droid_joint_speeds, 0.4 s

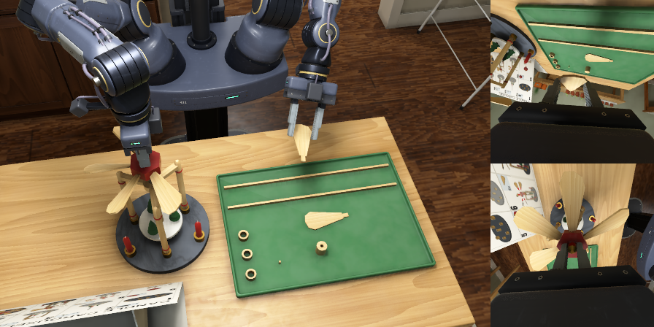R joints 8 43 49 57 -48 101 -61, 559 -165 297, 1 1 -100, -100 0 -1, 17. L joints 0 6 -1 131 -96 -2 82, 458 183 181, 67 -27 -69, 18 96 -20, 45. Torso joints 533. Base. Camera 1182 -77 1082, -59 10 -80, 16 99 1

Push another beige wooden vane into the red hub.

[-0.03, 0.00, 0.02, -0.07, -0.01, 0.06, -0.01, 1.00, -1.62, -0.07, -1.31, -0.09, -2.39, -0.21, 2.71, 0.68, -0.021, 0.000, 0.000, 0.000]
